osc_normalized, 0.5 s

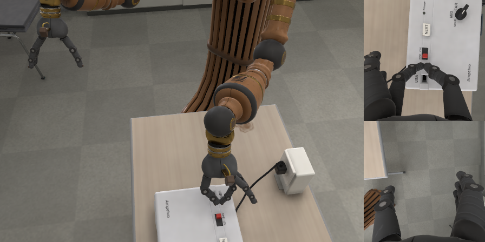R 685 -244 993, 36 18 -92, 68 -72 13, 126, tips 0 -75 145, 23 74 147, 0 74 147, -23 74 147. L 708 428 874, 35 32 -88, 70 -71 2, 0, tips 0 7 144, 23 -91 138, 0 -7 147, -23 -90 138. Camera 1059 573 1678, -49 -38 -78, -61 79 0

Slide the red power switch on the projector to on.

[0.000, 0.000, 0.000, 0.000, 0.000, 0.000, -1.00, 0.000, 0.000, 0.000, 0.000, 0.000, 0.000, 0.000, 0.000, 0.000, 0.000, 0.000, 0.000, 0.032, 0.018, -0.138, 0.000, 0.000, 0.000, 1.00, 0.000, 0.000, 0.000, 0.000, 0.000, 0.000, 0.000, 0.000, 0.000, 0.000, 0.000, 0.000]
